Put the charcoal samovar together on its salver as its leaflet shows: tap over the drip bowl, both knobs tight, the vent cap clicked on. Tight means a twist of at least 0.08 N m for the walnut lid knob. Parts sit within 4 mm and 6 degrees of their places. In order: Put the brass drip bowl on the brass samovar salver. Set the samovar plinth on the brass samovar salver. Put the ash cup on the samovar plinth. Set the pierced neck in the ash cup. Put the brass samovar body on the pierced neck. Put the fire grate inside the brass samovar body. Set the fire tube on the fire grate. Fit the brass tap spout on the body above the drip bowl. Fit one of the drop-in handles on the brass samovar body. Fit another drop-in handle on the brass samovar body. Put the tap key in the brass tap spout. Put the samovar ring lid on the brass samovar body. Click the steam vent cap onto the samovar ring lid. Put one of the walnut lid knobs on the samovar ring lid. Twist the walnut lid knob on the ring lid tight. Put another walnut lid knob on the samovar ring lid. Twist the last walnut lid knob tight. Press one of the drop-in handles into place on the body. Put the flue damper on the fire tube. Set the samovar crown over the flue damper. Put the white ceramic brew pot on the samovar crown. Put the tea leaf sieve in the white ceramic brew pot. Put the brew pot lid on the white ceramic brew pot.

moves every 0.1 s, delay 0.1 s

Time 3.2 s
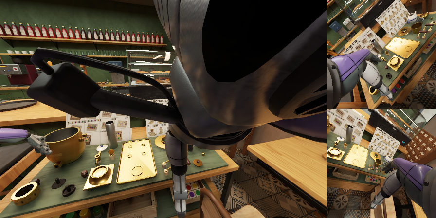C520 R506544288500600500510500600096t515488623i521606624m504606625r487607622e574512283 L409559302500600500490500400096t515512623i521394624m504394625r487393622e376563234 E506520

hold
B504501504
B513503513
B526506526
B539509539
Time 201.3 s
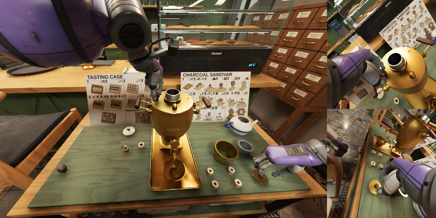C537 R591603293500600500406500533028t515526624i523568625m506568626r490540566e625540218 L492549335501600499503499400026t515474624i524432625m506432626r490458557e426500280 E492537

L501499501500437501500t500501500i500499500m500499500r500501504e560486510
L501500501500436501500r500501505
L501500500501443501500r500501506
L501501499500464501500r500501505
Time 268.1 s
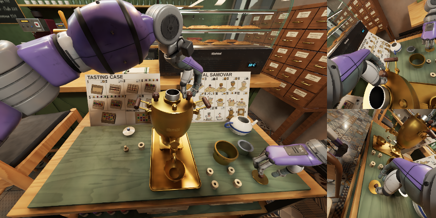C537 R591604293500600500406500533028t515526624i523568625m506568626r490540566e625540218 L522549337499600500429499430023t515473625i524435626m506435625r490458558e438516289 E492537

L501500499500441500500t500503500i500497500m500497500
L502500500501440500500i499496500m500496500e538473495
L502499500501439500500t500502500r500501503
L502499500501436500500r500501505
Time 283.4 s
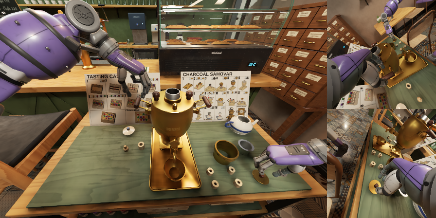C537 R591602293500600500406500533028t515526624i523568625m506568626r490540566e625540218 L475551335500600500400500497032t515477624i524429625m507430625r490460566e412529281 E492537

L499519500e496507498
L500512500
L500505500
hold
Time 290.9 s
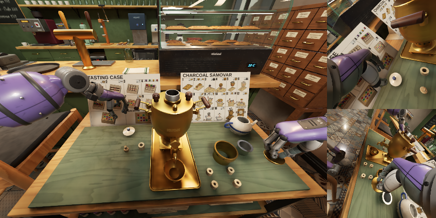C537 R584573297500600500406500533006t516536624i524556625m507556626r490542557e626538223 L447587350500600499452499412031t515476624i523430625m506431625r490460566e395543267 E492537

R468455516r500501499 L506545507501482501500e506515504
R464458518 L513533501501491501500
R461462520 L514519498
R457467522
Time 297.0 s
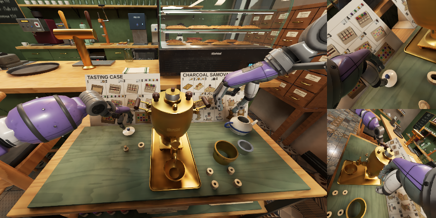C537 R553556318499600501410499543025t515527625i524567625m507567625r490540566e621529255 L451602351500600500467500406031t515476624i523430625m506431625r490460566e398548268 E492537

R524550490499502499500
R520552492
R515554494
R510553496
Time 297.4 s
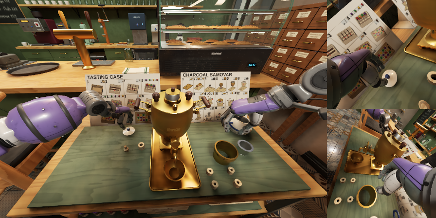C537 R562578314500600500411500545025t515527625i524567625m507567625r490540566e624533244 L451602351500600500467500406031t515476624i523430625m506431625r490460566e398548268 E492537

R506547497
R503538499500501500500
R501524499
R500511500
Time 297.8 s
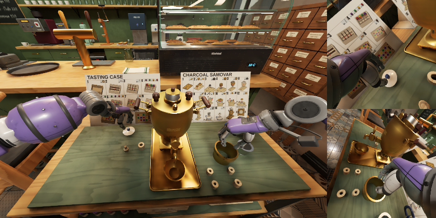C537 R563594313500600500411500545025t515527625i524567625m507567625r490540566e625535243 L451602351500600500467500406031t515476624i523430625m506431625r490460566e398548268 E492537

R500502500
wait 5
Rt500499500i500502501m500501500
Rt500491501i500511502m500507501r500499505
Rt500477501i499525502m499519502r499500525
Rt500467499i497530499m498528501r497527550
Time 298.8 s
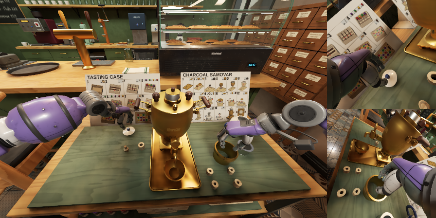C537 R563594313500600500411500545035t515522625i524574627m507571626r490539569e625535243 L451602351500600500467500406031t515476624i523430625m506431625r490460566e398548268 E492537

Rt500470497i497526496m498530499r497555550
Ri498515497m498522498r498564528
Rr500536506
Rr500518498
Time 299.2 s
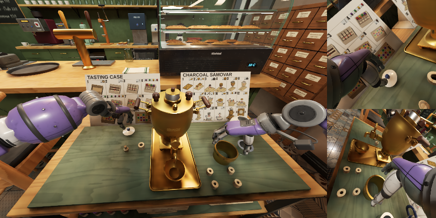C537 R563594313500600500411500545096t515489623i521605624m504604626r487596624e625535243 L451602351500600500467500406031t515476624i523430625m506431625r490460566e398548268 E492537

Rr500507498
hold
hold
hold
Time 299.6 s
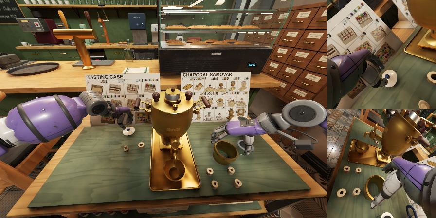C537 R563594313500600500411500545096t515488623i521605624m504606626r487607621e625535243 L451602351500600500467500406031t515476624i523430625m506431625r490460566e398548268 E492537

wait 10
R500502500
R500510500
R500519500
R500523500
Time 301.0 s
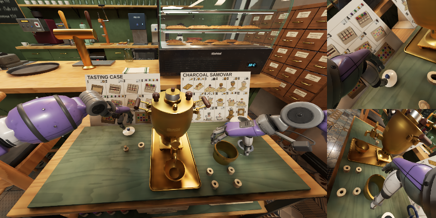C537 R564598313500600500411500545096t515488623i521605624m504606626r487607621e625535244 L451602351500600500467500406031t515476624i523430625m506431625r490460566e398548268 E492537

R500521500
R500513500
hold
hold
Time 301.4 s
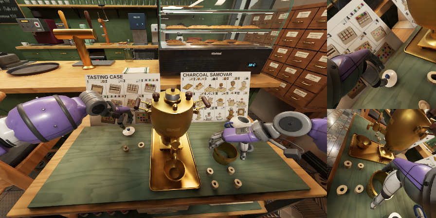C537 R563604313500600500411500545096t515488623i521605624m504606626r487607621e624536245 L451602351500600500467500406031t515476624i523430625m506431625r490460566e398548268 E492537

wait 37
Rt500503501i500498501m500499500r500498500
Rt500511502i500490501m500494500r500493500
Rt500516501i500485501m500488500r500488500
Ri500488500m500489500r500487500
Rt500498500i500503500m500489500r500494500
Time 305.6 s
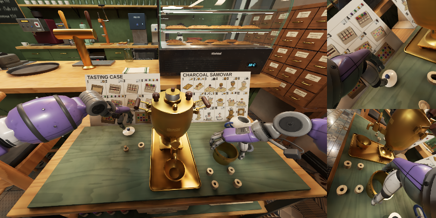C537 R563604313500600500411500545085t515497624i521596625m504599626r487597621e624536245 L451602351500600500467500406031t515476624i523430625m506431625r490460566e398548268 E492537

Rt500511502i500495501m500499500
Rt500524501i499488501m500498500r500498500
Rt501535500i499482501m500496500r500496501
R500500500t501531500i499484501m500493500
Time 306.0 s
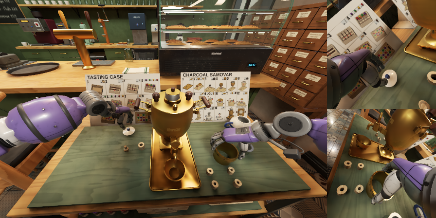C537 R563604313500600500411500545083t515499625i521595625m504598625r487594621e624536245 L451602351500600500467500406031t515476624i523430625m506431625r490460566e398548268 E492537

R500499500t500530499i499481501m501491500r501494501
R500497500
R500491500r501495500
R500483500
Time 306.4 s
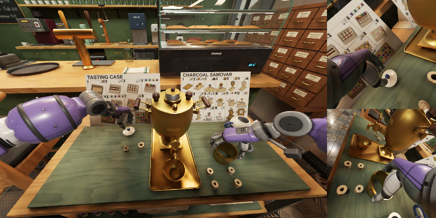C537 R563602313500600500411500545082t516500625i521595626m504598625r487594622e624535244 L451602351500600500467500406031t515476624i523430625m506431625r490460566e398548268 E492537

R500472500
R499461501
R497451501
R495445501
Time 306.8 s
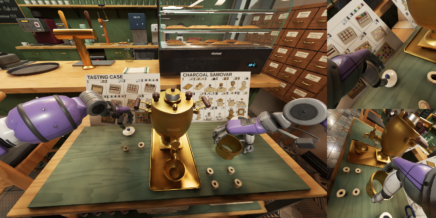C537 R563588313500600500411500545082t516500625i521595626m504598625r487594622e625534243 L451602351500600500467500406031t515476624i523430625m506431625r490460566e398548268 E492537

R492441502
R490442502
R487444503
R484443504
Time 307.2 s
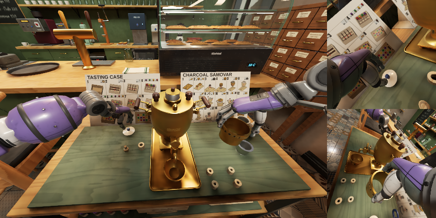C537 R559564314500600500411500545082t516500625i521595626m504598625r487594622e624532247 L451602351500600500467500406031t515476624i523430625m506431625r490460566e398548268 E492537

R480445506e490488531 Le500500500
R476447506e486483534
R471448507e483480536
R467451508
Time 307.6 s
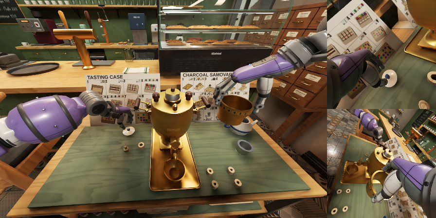C537 R549541317500600500411500545082t516500625i521595626m504598625r487594622e618526261 L451602351500600500467500406031t515476624i523430625m506431625r490460566e398548268 E492537

R463457509
R459460510t498530499m500491500
R455464511
R452468512e464472532
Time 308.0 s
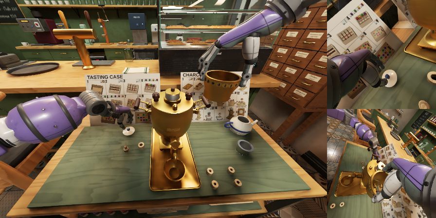C537 R533525321500600499411500545082t515500625i521595626m504598625r487594621e606516277 L451602351500600500467500406031t515476624i523430625m506431625r490460566e398548268 E492537

R449475514
R447482515
R454501518
R464521523
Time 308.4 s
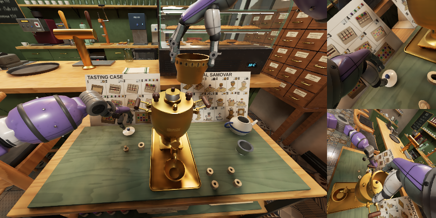C537 R512518327500600499411500545082t514500625i521595626m504598625r487594621e590508288 L451602351500600500467500406031t515476624i523430625m506431625r490460566e398548268 E492537

R480533522
R492532517t501529499r502494500e498513506
R498521510e503509501
R500509504e503503499
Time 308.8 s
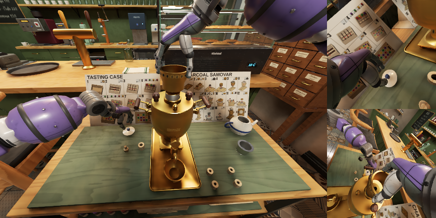C537 R506530334500600500411500545082t515500625i521595626m504598625r487594621e587512292 L451602351500600500467500406031t515476624i523430625m506431625r490460566e398548268 E492537

hold
hold
hold
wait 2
R501505499500500499500
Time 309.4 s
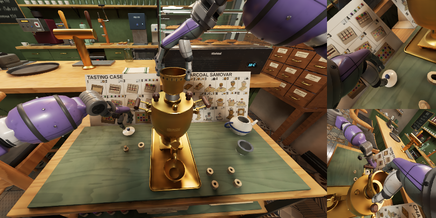C537 R506530334500600500411500545082t515500625i521595626m504598625r487594621e588512292 L451602351500600500467500406031t515476624i523430625m506431625r490460566e398548268 E492537

R501510498
R501513498500500499500
R500513499
R500514500
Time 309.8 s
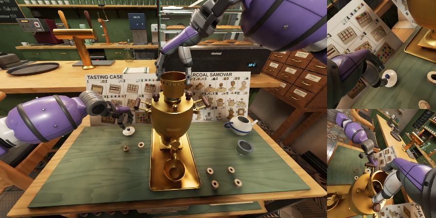C537 R507535334501600500411501545082t515500625i521595626m504598625r487594621e589515292 L451602351500600500467500406031t515476624i523430625m506431625r490460566e398548268 E492537

R500514500
R500513500
R500511500
R500508499
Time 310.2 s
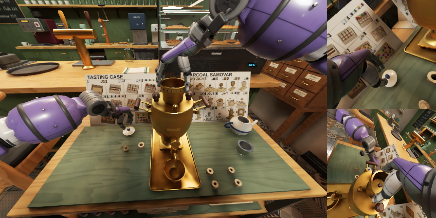C537 R507541334501600500411501545082t515500625i521595626m504598625r487594621e590517292 L451602351500600500467500406031t515476624i523430625m506431625r490460566e398548268 E492537

hold
hold
R500501500
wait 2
Rt500515501i499491501m500495500r501497500
Rt500499500i500499500m500499500r500499500
Ri500501500m500501500r500501500
Rt500499500i500502500m500502500r500502500
Rt500499500i500502500m500503500r500503500
Rt500498500i500502500m500503500r500503500
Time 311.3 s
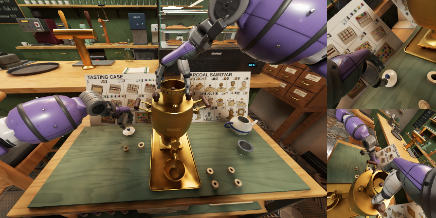C537 R507542334501600500411501545087t515497624i522598625m504600625r487596621e590518292 L451602351500600500467500406031t515476624i523430625m506431625r490460566e398548268 E492537

Rt500493499i500506499m500506500r500510500
R500500500i500506499m500504500
Rt500495499
hold
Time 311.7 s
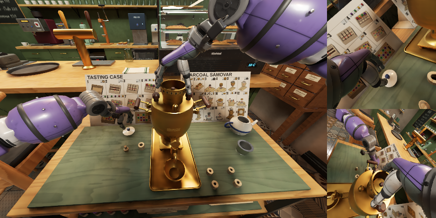C537 R507542334501600500411501545096t515489623i522604624m504605625r487606621e590518292 L451602351500600500467500406031t515476624i523430625m506431625r490460566e398548268 E492537

Ri499501500
hold
hold
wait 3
R500495500
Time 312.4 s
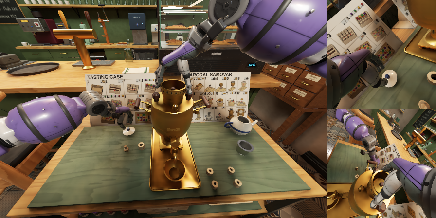C537 R507542334501600500411501545096t515489623i521605624m504605625r487606621e590518292 L451602351500600500467500406031t515476624i523430625m506431625r490460566e398548268 E492537

R500485500
R500476500
R500472500
R504470501e494484499
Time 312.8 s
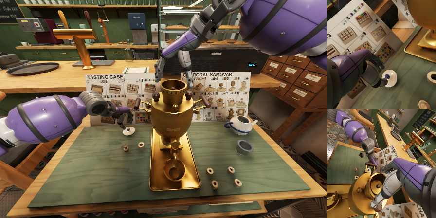C537 R507534334501600500411501545096t515489623i521605624m504605625r487606621e588514292 L451602351500600500467500406031t515476624i523430625m506431625r490460566e398548268 E492537

R510466502e497483496
R524474505500501500500e505489493
R540493508500502500500
R550510511500503500500
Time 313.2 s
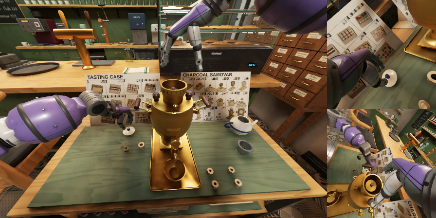C537 R516524336501600500411501546096t515489623i521605624m504605625r487606621e591511289 L451602351500600500467500406031t515476624i523430625m506431625r490460566e398548268 E492537

R553519512500503500500
R552522511500503500500
R552523511500503500500e526515480
R553523511
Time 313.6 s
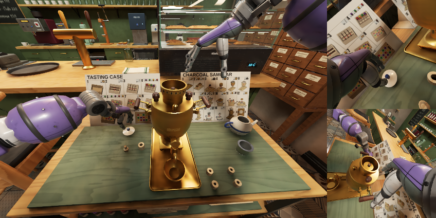C537 R538533340500600500414500550096t515489623i521605624m504605625r487606621e603519282 L451602351500600500467500406031t515476624i523430625m506431625r490460566e398548268 E492537

R553522511500503500500
R552522511
R552522511500503499500
R551522511500503499500
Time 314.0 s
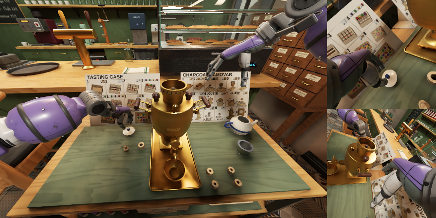C537 R560542345500600500415500553096t515489623i521605624m504605625r487606621e610524275 L451602351500600500467500406031t515476624i523430625m506431625r490460566e398548268 E492537

R551522511500503500500e509505488
R551523511500503500500
R551525510500503500500
R548531510
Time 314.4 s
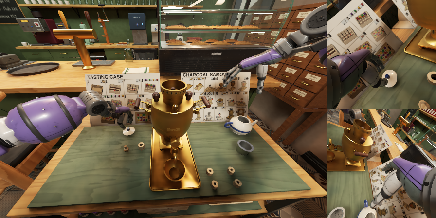C537 R581552350500600500418500557096t515489623i521605624m504605625r487606621e613527271 L451602351500600500467500406031t515476624i523430625m506431625r490460566e398548268 E492537

R544535509500502499500
R539541508500502499500
R533546507500502499500
R525551505500502500500
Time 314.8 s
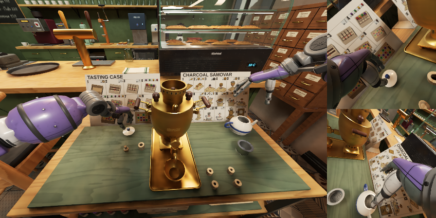C537 R598568353500600499419500559096t515489623i521605624m504605625r487606621e614532270 L451602351500600500467500406031t515476624i523430625m506431625r490460566e398548268 E492537

R517551504
R511547502e500510500
R505537501e499509500
R502523500e500506499
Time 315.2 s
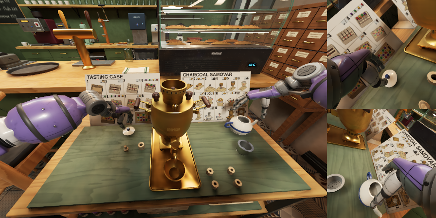C537 R603587354500600499420500560096t515489623i521605624m504605625r487606621e613537270 L451601350500600500467500406031t515476624i523430625m506431625r490460566e398548268 E492537

R500512500
hold
hold
hold
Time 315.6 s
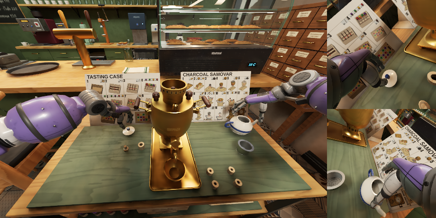C537 R603590354500600499420500560096t515489623i521605624m504605625r487606621e613538270 L451601351500600500467500406031t515476624i523430625m506431625r490460566e398548268 E492537

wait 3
Rt500499500i500501500
Rt500493497i500508496m500505498r501501500
Rt500484492i500517490m500513493r500509496
Rt501480486i500522485m500520487r500515491
Rt500482487i500518487m500519486r500517489
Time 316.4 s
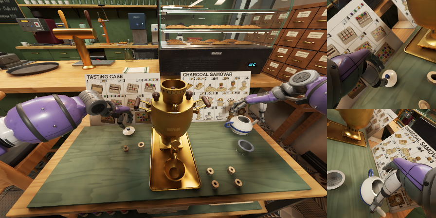C537 R603590354500600499420500560096t515474616i521619618m504618618r487614617e613538270 L451601351500600500467500406031t515476624i523430625m506431625r490460566e398548268 E492537

Ri501512489r500516488
Rt497496496i501505495m500506495r500511491
Rt498499498i500502497
Rt501499498i500500499
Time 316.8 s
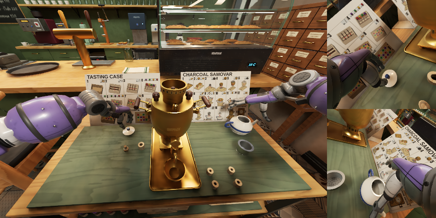C537 R603590354500600499420500560096t513464607i521630608m504630609r487631605e613538270 L451601351500600500467500406031t515476624i523430625m506431625r490460566e398548268 E492537

R500505500t502505504i500491507m500494505r500492506
R500515500t502511509i500488510m500488510r500487510
R500524500t501511509i500488510m500488510r500488510
R500527501t500509507i500494504m500495504r500495504
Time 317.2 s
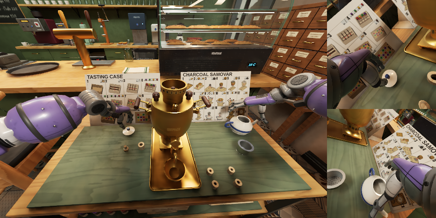C537 R603595354500600499420500560096t515473614i521619616m504620617r487620614e613540271 L451601351500600500467500406031t515476624i523430625m506431625r490460566e398548268 E492537

R500526501t500503503m500499500r500497502
R500526500t500502500i500494502m500497500
R500525500t500496497i500499501m500497502
R500524500t500500499
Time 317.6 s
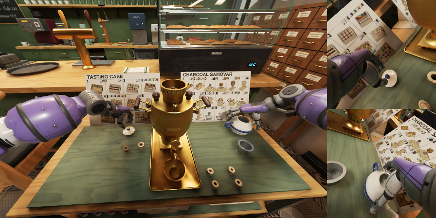C537 R603606354500600499420500560096t515476616i521614619m504617618r487617615e611544272 L451601351500600500467500406031t515476624i523430625m506431625r490460566e398548268 E492537

R500518500t500504502i500501500m500501500
Rt500513506i500493503m500497501
Rt500501501i500500499m501500500
Ri500502499
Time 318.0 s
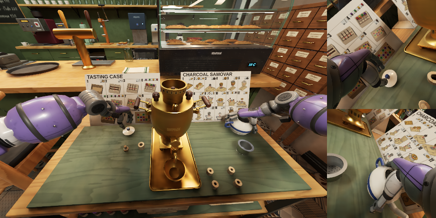C537 R603610354500600499420500560096t515483619i521611620m504615620r487617615e611546273 L451601351500600500467500406031t515476624i523430625m506431625r490460566e397548268 E492537

Rt500494498m500501500
R500500500t500497499
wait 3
Rt500504502i500497502m500497502r500497502
Rt500509505i500491505m500491505r500492505
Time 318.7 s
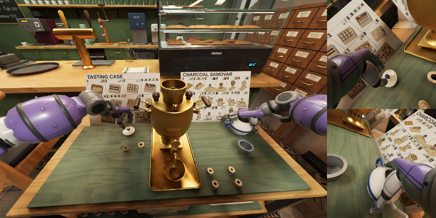C537 R603610354500600499420500560096t515478618i521615619m504616620r487616616e611546273 L451601351500600500467500406031t515476624i523430625m506431625r490460566e398548268 E492537

Rt500512505i500488506m500488505r500488506
Rt500509504i500488505m500488504r500488504
Rt500501500i499500500m500489502r500489502
Rt500511504i500495502m500497501r500496500
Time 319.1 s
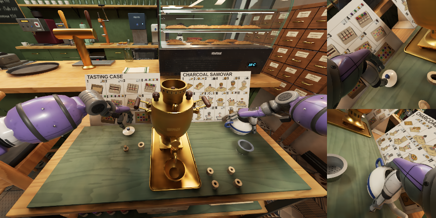C537 R603610354500600500420500560096t515480620i521610622m504603625r487602621e611546273 L451601351500600500467500406031t515476624i523430625m506431625r490460566e398548268 E492537

Rt501530507i499487504m500494501r500497501
Rt501546506i499476506m500490501r501495501
Rt502550503i499473505m500486500r501493501
Rt502545502i499473505m500484500r501492501
Rt501543502i499473505r501491502
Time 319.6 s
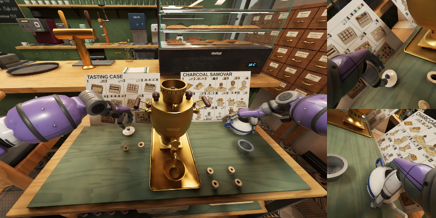C537 R603610354500600499420500560096t516490623i521606623m504604625r487603621e611546273 L451601351500600500467500406031t515476624i523430625m506431625r490460566e398548268 E492537

Ri499475505m501483501r501490502
hold
Rt499542502i499475505r501491502
R499500500
R499497500
R499489501t498541502
R500480501
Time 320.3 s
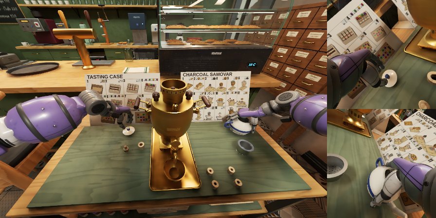C537 R603610354500600499420500560096t517490623i521607622m504604625r487603622e611545272 L451601351500600500467500406031t515476624i523430625m506431625r490460566e397548268 E492537

R499468500
R498458499
R494448499e506480493
R489444498e505480493
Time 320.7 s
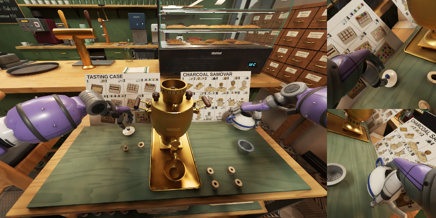C537 R602596354500600499420500560096t516490623i521607622m504604625r487603622e613540270 L451601351500600500467500406031t515476624i523430625m506431625r490460566e397548268 E492537

R482443497t497541501r502491502e505479492
R476446495500500500500
R470448494
R465451493
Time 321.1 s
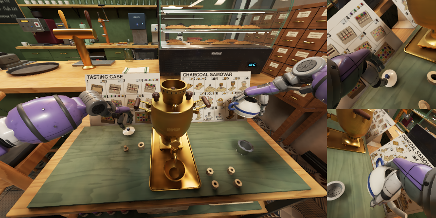C537 R594573352500600500420500560096t516491623i522608622m504605625r487604622e615532268 L451601351500600500467500406031t515476624i523430625m506431625r490460566e397548268 E492537

R459456492
R456460491
R452464490t498538502i499474505
R451467490
